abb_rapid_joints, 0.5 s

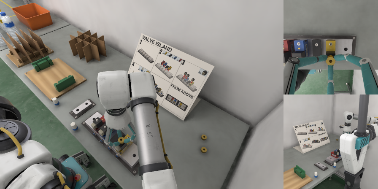R joints 68 86 -49 135 -81 102 -11, 299 -302 118, 0 0 -100, -50 -87 0, 19, tips 0 -17 199, 14 8 199, -14 7 199. Torso joints 303. Base. Camera 134 -532 696, 51 42 -75, 65 -76 2
MoveAbsJ [67.7,85.6,-49.4,135.1,-81.3,101.7,-10.5], vmax, fine, tool0;
g_MoveTo 19.5;
Set_thumb [0.0,-16.5,199.1];
Set_index [13.9,8.2,199.1];
Set_middle [-13.8,7.5,199.4];
Set_torso [303.4];
Set_base [0.0,0.0,0.0];

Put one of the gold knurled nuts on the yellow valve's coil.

MoveAbsJ [67.3,85.8,-49.6,135.3,-81.6,101.1,-10.6], vmax, fine, tool0;
g_MoveTo 4.4;
Set_thumb [0.0,-7.0,195.9];
Set_index [0.0,1.1,193.6];
Set_middle [0.3,-0.4,194.5];
Set_base [0.0,-0.1,0.0];
